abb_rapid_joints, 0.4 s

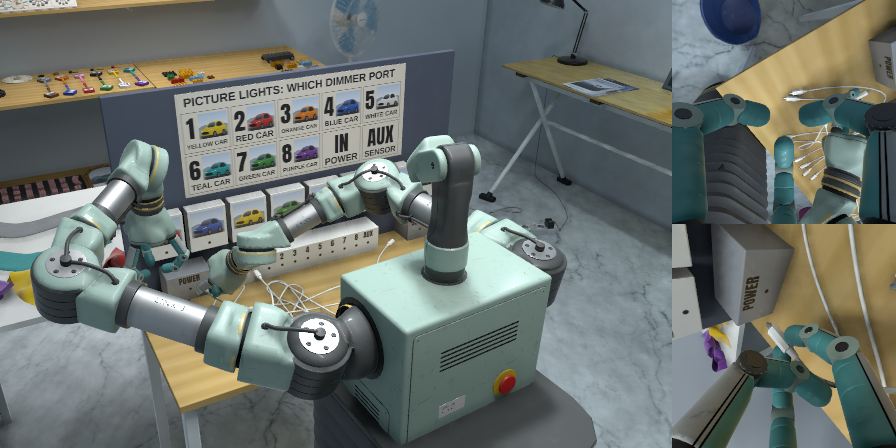R joints 99 -8 -114 79 -145 65 100, 623 173 82, 68 24 -70, -74 24 -63, 20, tips 0 29 102, 9 4 147, -15 6 150. L joints 113 54 -93 100 -121 120 5, 506 315 232, 15 -1 -99, 99 -1 15, 28, tips 0 22 133, 19 -11 133, -19 -11 132. Torso joints 281. Base. Camera -627 583 924, 76 -45 -47, -51 -86 0
T_ROB_R: MoveAbsJ [98.9,-8.0,-114.0,79.2,-144.6,64.7,99.6], vmax, fine, tool0;
T_ROB_R: g_MoveTo 20.0;
T_ROB_R: Set_thumb [0.0,28.8,102.4];
T_ROB_R: Set_index [8.5,4.1,146.8];
T_ROB_R: Set_middle [-14.5,6.1,150.4];
T_ROB_L: MoveAbsJ [112.7,53.7,-92.6,99.7,-120.9,119.7,5.1], vmax, fine, tool0;
T_ROB_L: g_MoveTo 27.7;
T_ROB_L: Set_thumb [0.0,22.2,132.6];
T_ROB_L: Set_index [19.0,-10.6,132.6];
T_ROB_L: Set_middle [-18.8,-10.8,132.2];
Set_torso [281.2];
Set_base [0.0,0.0,0.0];

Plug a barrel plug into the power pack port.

T_ROB_R: MoveAbsJ [94.7,-13.3,-115.8,66.3,-140.4,62.2,91.4], vmax, fine, tool0;
T_ROB_R: g_MoveTo 5.3;
T_ROB_R: Set_thumb [0.0,28.7,102.5];
T_ROB_R: Set_index [-0.5,2.4,142.9];
T_ROB_R: Set_middle [-5.2,4.1,146.9];
T_ROB_L: MoveAbsJ [110.0,56.3,-92.6,103.2,-122.4,123.3,20.9], vmax, fine, tool0;
T_ROB_L: g_MoveTo 28.4;
T_ROB_L: Set_thumb [0.0,22.1,132.6];
T_ROB_L: Set_index [18.8,-10.4,132.3];
T_ROB_L: Set_middle [-18.3,-10.1,132.1];
